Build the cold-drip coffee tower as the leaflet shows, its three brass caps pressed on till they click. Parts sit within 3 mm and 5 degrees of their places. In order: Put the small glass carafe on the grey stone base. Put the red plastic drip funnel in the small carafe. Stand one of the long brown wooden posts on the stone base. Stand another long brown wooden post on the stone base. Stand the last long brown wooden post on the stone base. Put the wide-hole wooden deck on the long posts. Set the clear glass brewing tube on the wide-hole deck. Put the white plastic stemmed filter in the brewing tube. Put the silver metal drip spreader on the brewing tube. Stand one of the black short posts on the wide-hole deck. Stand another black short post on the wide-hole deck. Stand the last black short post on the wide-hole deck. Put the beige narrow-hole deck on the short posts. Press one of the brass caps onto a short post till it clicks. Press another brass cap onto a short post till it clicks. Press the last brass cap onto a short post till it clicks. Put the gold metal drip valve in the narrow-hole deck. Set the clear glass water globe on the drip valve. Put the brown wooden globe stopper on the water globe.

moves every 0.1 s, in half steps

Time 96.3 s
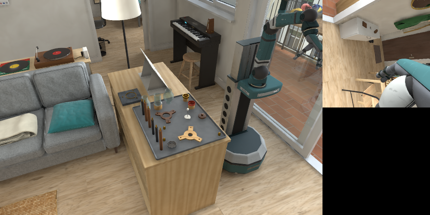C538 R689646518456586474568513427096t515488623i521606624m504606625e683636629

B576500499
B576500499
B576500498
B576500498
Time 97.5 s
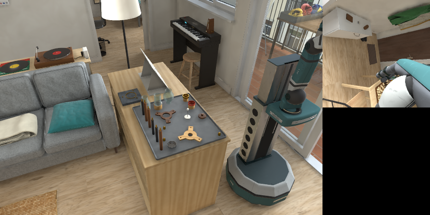C538 R716646438456586475567513427096t515488623i521606624m504606625e712636550

B538500500
B531500500
B524500500
B517500500
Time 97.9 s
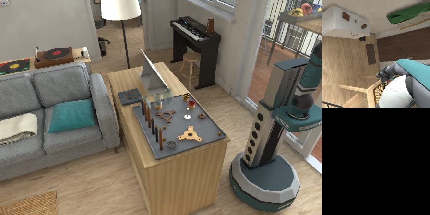C538 R721646426456586475567513427096t515488623i521606624m504606625e716636537

B509500500
R500500500 B504500499
B504500496
B509500489
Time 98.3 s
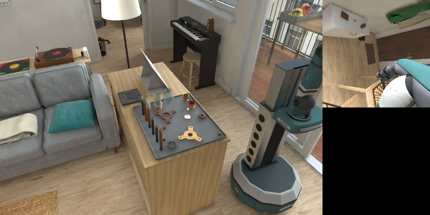C538 R721646423455586475566513426096t515488623i521606624m504606625e717636534

B515500481
B521499473
R499500498 B526499465
B531499458
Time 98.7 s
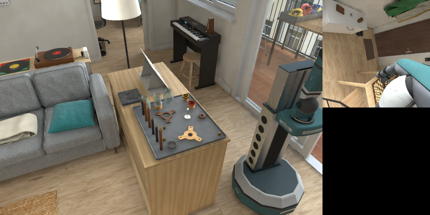C538 R714646415454586478561513422096t515488623i521606624m504606625e719636526

R499502498 B536498453
B541498445
B545497441
R497500500 B549497436
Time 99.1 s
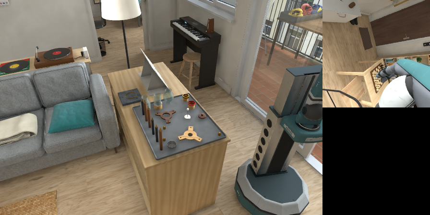C538 R699646401451586485548513413096t515488623i521606624m504606625e720636510

B553497431
B556496428
B559496423
B562495420
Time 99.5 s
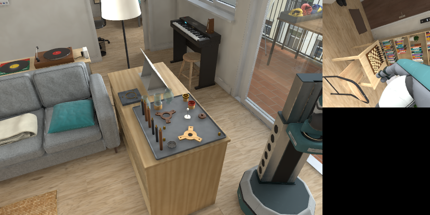C538 R674646385449586496529513405096t515488623i521606624m504606625e718636487

B564495417
B566495414
B567494414
R497500500 B567494412
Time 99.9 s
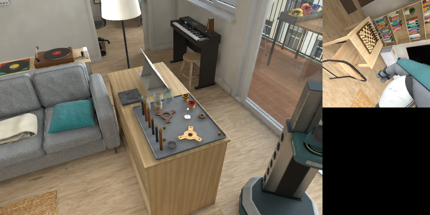C538 R641646373449586509505513401096t515488623i521606624m504606625e709636461

B568494413
B568494413
B567494413
B565494415
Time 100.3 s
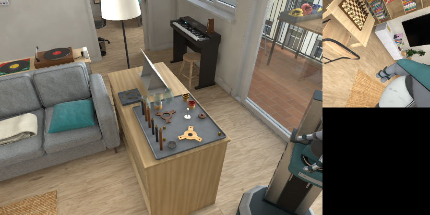C538 R605646369453586521480513403096t515488623i521606624m504606625e693636438

R501498504498500501500 B564495418
R498500501 B563495420
B561495422
B557495425
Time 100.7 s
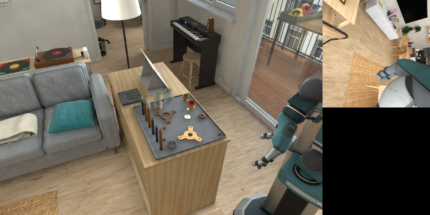C538 R572646374459586531457512410096t515488623i521606624m504606625e674636420

B554496430
B550496436
B547497441
B543497446
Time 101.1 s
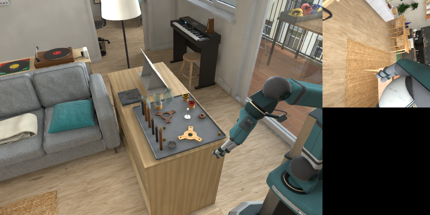C538 R546646384466586539441512420096t515488623i521606624m504606625e655636409

B538497452
B533498458
R503498500 B528498467
B523498473
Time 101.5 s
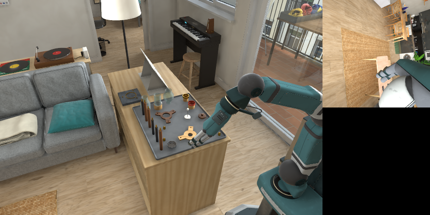C538 R530646394471586543431512429096t515488623i521606624m504606625e641636404

R502500499 B517499480
B511499488
B506499493
hold
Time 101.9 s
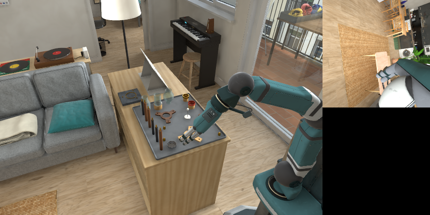C538 R524646396473586544428512432096t515488623i521606624m504606625e636636403

hold
hold
B500500500
B504500500
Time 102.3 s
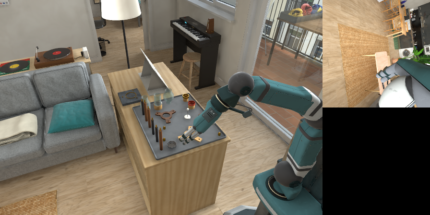C538 R524646397473586544428512432096t515488623i521606624m504606625e636636403

B510500500
B518500501
B526500504
B533500506
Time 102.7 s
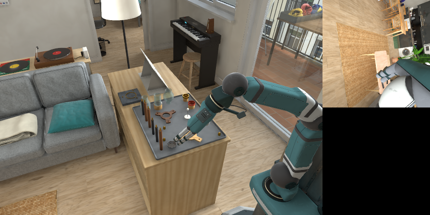C538 R518646396473586544427512433096t515488623i521606624m504606625e630636401

B540501507
B547501507
B553501506
B558501504
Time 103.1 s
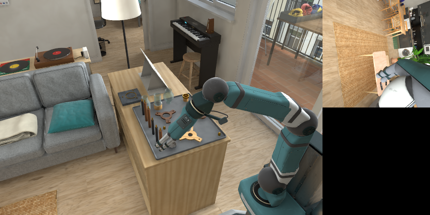C538 R501646389473586544427512432096t515488623i521606624m504606625e612636394

B563501504
B567501503
B570502503
B573502502
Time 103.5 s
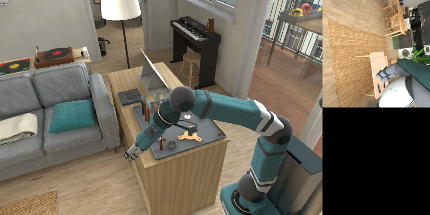C538 R475646378473586544428512432096t515488623i521606624m504606625e587636384

B575501500
B577501498
B576501499
B576501499
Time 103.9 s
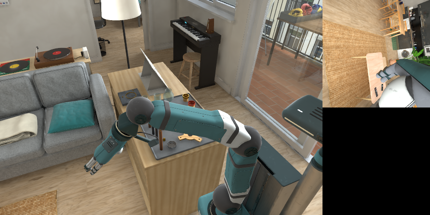C538 R446646366473586544428512431096t515488623i521606624m504606625e558636373

B574501498
B573501498
B569501498
B565500498
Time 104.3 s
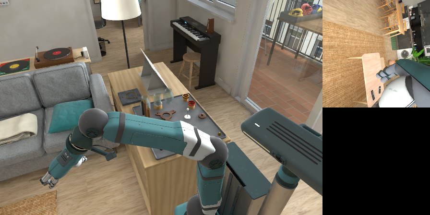C538 R418646356473586544428512431096t515488623i521606624m504606625e530636362

B561500498
B556500499
B551500500
B544500500
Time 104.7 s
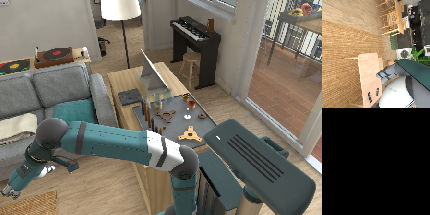C538 R396646348473586544428512432096t515488623i521606624m504606625e508636354

B538500500
B530500500
B523500500
B515500500
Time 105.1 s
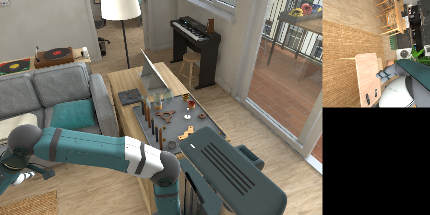C538 R383646343473586544428512432096t515488623i521606624m504606625e495636349

B508500500
B504500498
B505500494
B510500486
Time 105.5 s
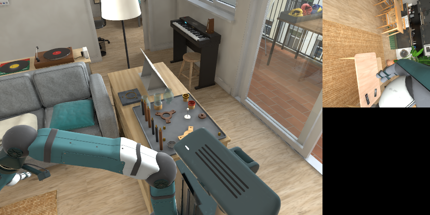C538 R381646343473586544427512432096t515488623i521606624m504606625e493636348

B517500478
B522500471
B527500464
R500500503 B532499456
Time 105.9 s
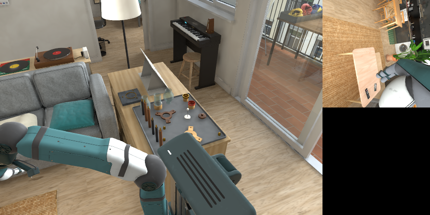C538 R373646349477586546423512438096t515488623i521606624m504606625e484636347

B537499449
B542498444
B546498439
B550497432
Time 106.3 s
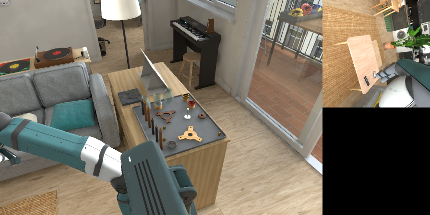C538 R358646365484586549414512451096t515488623i521606624m504606625e467636345

B554497428
B557496424
R500500503 B559496421
B561495418
